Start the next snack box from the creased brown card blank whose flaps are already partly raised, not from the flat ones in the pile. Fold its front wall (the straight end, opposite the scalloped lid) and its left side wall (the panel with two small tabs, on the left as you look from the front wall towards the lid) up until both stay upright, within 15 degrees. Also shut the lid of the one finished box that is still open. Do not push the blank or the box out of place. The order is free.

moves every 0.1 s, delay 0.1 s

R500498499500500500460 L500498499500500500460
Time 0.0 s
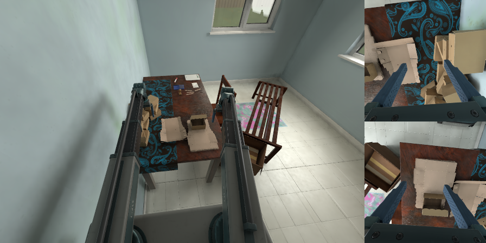C546 R567677422499600500401499488080e564614397 L437677433500600500401500488080e438614407

R486498505501500502460 L507498497503500500460
R465498515502499504460 L518498494508499499460
R450498521502499505500 L526497492511499499460
R445497523502499506500 L528495491512499499460
R445497523502499507460 L529494492512499500460
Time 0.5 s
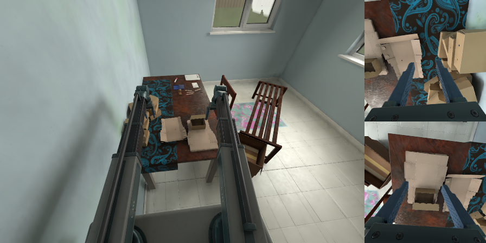C546 R551677429494600502401494487064e556614401 L445677431501599511401503488041e444614400

R445496523502499507460 L528493491512499499463
R446496523502499506460 L528492491512499499500
R446496523502499506472 L527491491512499499500
R446496523502499507500 L527491491512499499500
R446495523503498507500 L527490491512499499500
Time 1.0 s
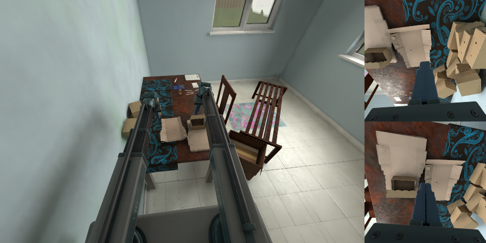C546 R523676441483598504402484485000e537614412 L459674427502595532401506486000e456614383

R446495523503498506500 L528488490512499499500
R447494522502499506500 L527487489511499499500
R446494523502499507500 L527486488512499499500
R447494522502499506500 L527485489512499499500
R461494515502499505500 L520488491509499500500
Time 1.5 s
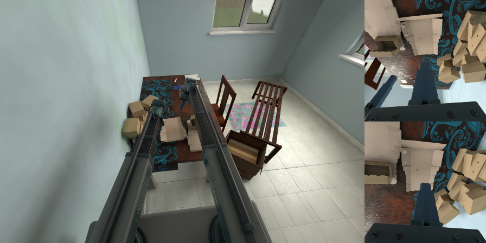C546 R494674454471596507405473482000e518614423 L474668422502586552402511486000e468614366

R481496507 L509493495
L503497499
hold
hold
hold
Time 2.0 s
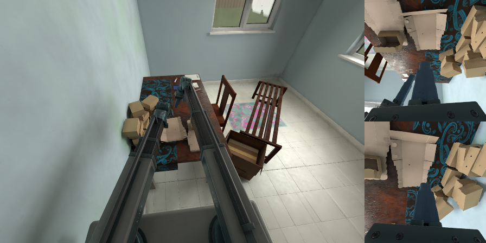C546 R486674457468595508406470481000e511614427 L478666421502583556402511486000e473614360

hold
R500500499 L499500499
R500504499e500505500 L499504499e499505501
R500508499e500510500 L500508499e499510501
R500512499e500514500 L500512499e499514501
R500515499e500517500 L500515499e499517501
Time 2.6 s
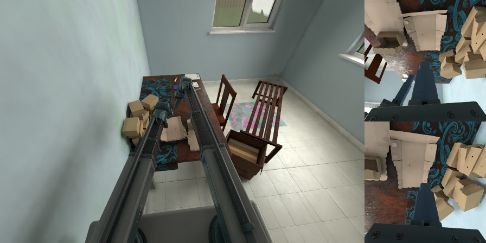C546 R486674457468595508406470481000e511613427 L478666421502583556402511486000e473613360

R500519499e499520500 L500519498e499520501
R500522499e499522500 L500522498e500522502
R500525498e498523501 L500525499e500523504
R500527498e497523501 L500527499e500523505
R500526499e498522501 L500526499e500522504
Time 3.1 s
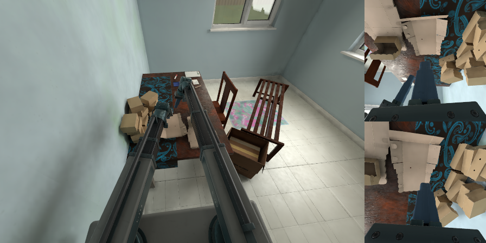C546 R486674457469595508406471481000e511613427 L478666421502583556402511486000e473613360

R500526499e499523501 L500526499e500523503
R500527499e499522501 L500526499e499522502
R500526499e499523501 L500525499e499523502
R500526499e500523501 L500525499e499523501
R501526499e500523500 L500525499e500523501
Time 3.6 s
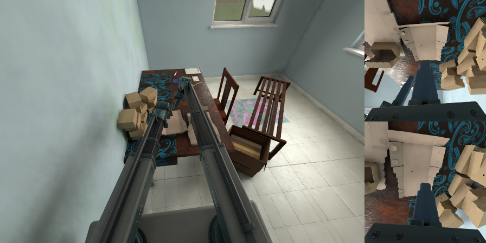C546 R486674457470595508406472481000e510614427 L478667421502584555402511486000e473614361

R500526499e500522501 L500525499e500522501
R500526499e499522501 L500525499e500522501
R500526499e499523501 L500525499e500523501
R500527499e499523501 L500525499e500523501
R500527499e499523501 L500526499e500523501
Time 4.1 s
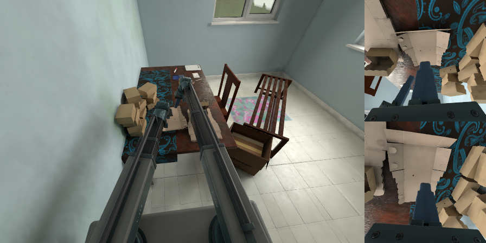C546 R486674457470595508406472481000e511614427 L478667421502584555402511486000e473614361

R500526499e499522501 L500525499e500522502
R500527499e499523501 L500526499e499523501
R500526499e499522501 L500525499e499522501
R500527499e499523501 L500525499e500523501
R500526499e500522501 L500525499e500522501
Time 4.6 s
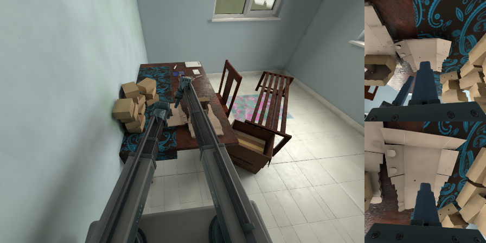C546 R486674457470595508406472481000e510613427 L478667421502584555402511486000e473613361

R500525499e500522500 L501524499e500522501
R500526499e499522501 L500525499e500522501
R500526499e500523501 L500525499e499523501
R500527499e499523501 L500526499e499523502
R500526499e499522501 L500525499e499522501
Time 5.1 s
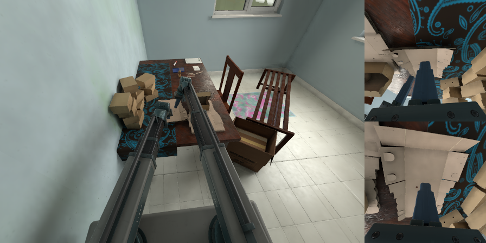C546 R486674457470595508406472481000e510614427 L478667421502584555402511486000e473614361

R500526499e499523501 L500525499e499523501
R500525500e500522501 L500524499e499522500
R500526500e500523501 L500525499e499523501
R500525499e500522500 L500524499e499522501
R500522499e501523499 L500521499e499523499
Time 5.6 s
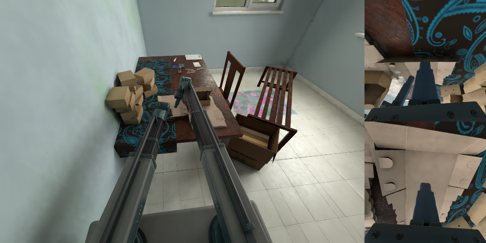C546 R486674457470595508406472481000e511613427 L478667421502584555402511486000e473613361

R500518499e503521499 L500517499e499521497
R501513499e502516500 L500513499e499516498
R500507499e500510500 L500507499e499510500
R500503499e499505500 L500503499e499505501
hold
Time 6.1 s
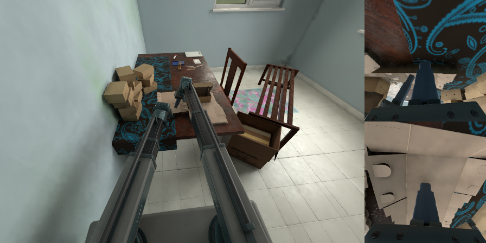C546 R486674457468594508406470481000e511614427 L478666421502583556402511486000e473614360

hold
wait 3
R500499500 L500500499
R500500500 L500501499
R500501499 L500502500
R500502499 L500502500
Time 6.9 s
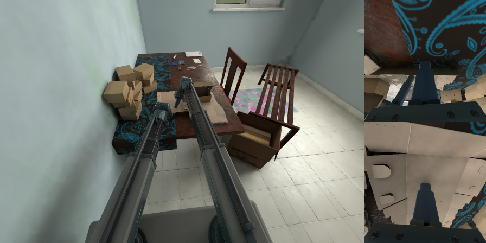C546 R486674457468594508406470481000e511614427 L478666421502583556402511486000e473614360

R500502499 L500502499
R500503499 L500503499
R500503499 L500503499
R500503499 L500503499
R500498499e500499500 L500498499e500499501
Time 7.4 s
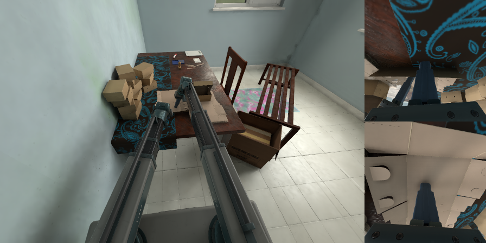C546 R486673457468594508406470481000e511614427 L478666421502583556402511486000e473614360

hold
hold
R500498499
hold
L500498500
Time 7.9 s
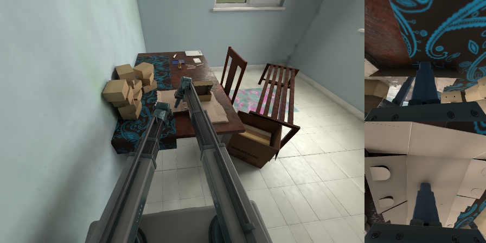C546 R486673457468594508406470481000e511614427 L478666421502583556402511486000e473614360

L500498507
L500498515
L499497518501500500500
L498496518502500500500
L498495518503500500500
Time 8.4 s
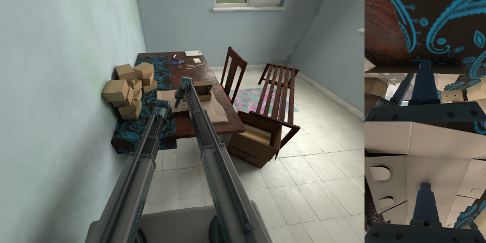C546 R486673457468594508406470481000e511614427 L478666426502582557402512486000e473614365

L497494517503500500500
L497494517503500500500
L497495517
L498497513501500500500
L498498507
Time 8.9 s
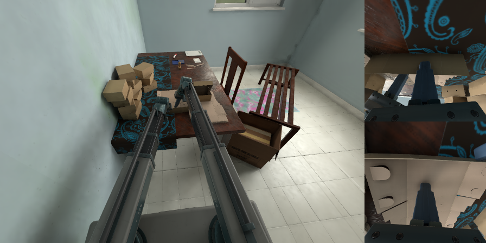C546 R486673457468594508406470481000e511614427 L476664435502580560402512487000e472614372

L494498496
L488499487
L476501481498500499500
L464503480496501498500
L456505484495502497500
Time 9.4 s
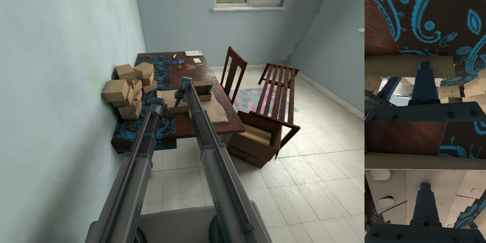C546 R486673457468594508406470481000e511614427 L468665432502581559402513487000e467614370

L456506490494502497500
L462507500492504496500
L467507510491505495500
L477507520491505496500
L486506527492503497500
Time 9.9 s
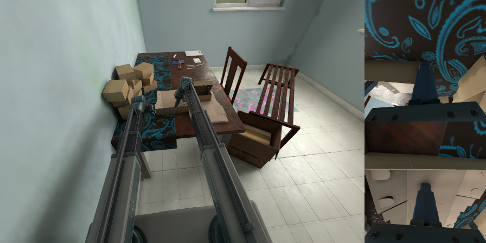C546 R486673457468594508406470481000e511614427 L448669432512587548402519491000e445614374

L493504530493502498500
L497503530494501498500
L503501525496500499500
L509499520499500499500
L512494510503500498500
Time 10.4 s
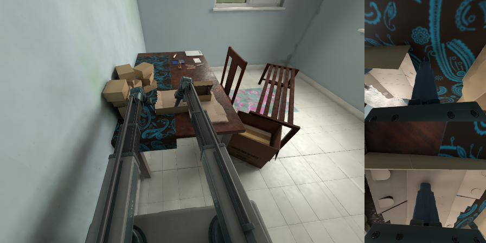C546 R487674457468595508406470481000e511614427 L446671446517591538403521492000e438614396

L512490503507500496500
L513487500510500495500
L517486500510500495500
L518486502510500496500
L517486504509500496500
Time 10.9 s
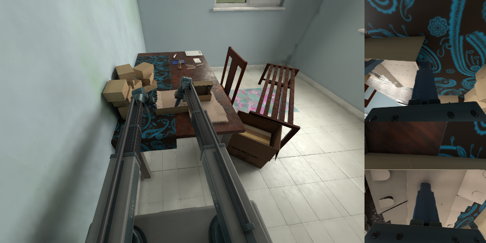C546 R487674457468595508406470481000e512614427 L454667448523584550404529495000e441614393

L518489505506501497500
L518493505503501498500
L514496504
L507497502501500500500
L496496499501499500500
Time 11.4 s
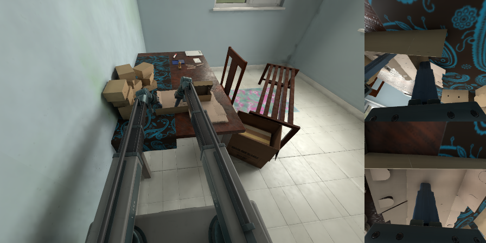C546 R487674457468595508406470481000e511614427 L462664451526579556406533498000e446614390

L487495497502500499500
L488496497
hold
hold
hold
hold
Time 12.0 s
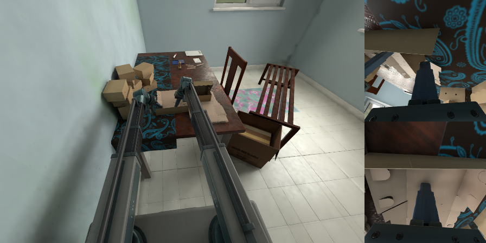C546 R487674457468594508406470481000e511614427 L458663450527577557406534499000e443614389

R500496499 L500496499
R500490499e500492501 L500490499e501492500
R500481499e500484501 L500481499e501484500
R500474499e501478501 L500474499e500478499
R500470500e502476500 L500470499e500476498
R500470500e503477500 L500470499e500477498
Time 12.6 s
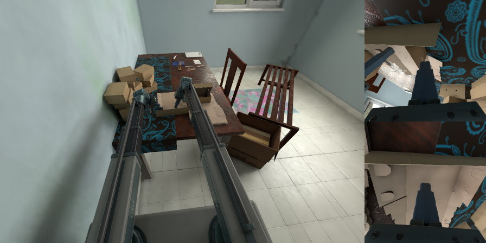C546 R486674457468594508406470481000e511614427 L458663450527577557406534499000e443614389

R500472499e501478501 L500473499e500478500
R500478499e498479501 L500479500e501479503
R500487499e498489501 L500488500e501489503
hold
hold
